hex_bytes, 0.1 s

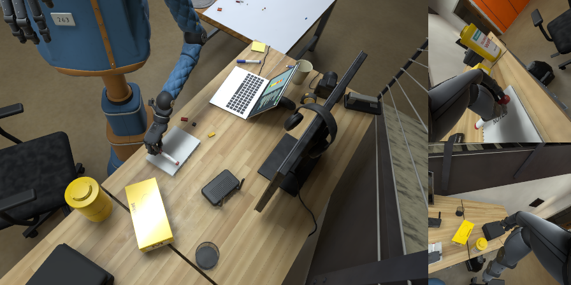R -352 397 539, 0 100 0, 14 0 -99, 96, tips 17 -13 122, 29 106 124, 6 107 125, -18 107 121. L -192 1033 573, 13 98 -18, 55 8 83, 12, tips 16 -31 123, 25 -59 125, 6 -59 124, -13 -41 62. Camera 1083, 5 86 51, 100 -5 0

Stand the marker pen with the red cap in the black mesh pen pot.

80080080080080080000080080080080080080080080080080080080076579D783841842784FFF800800800800800800800800800800800800
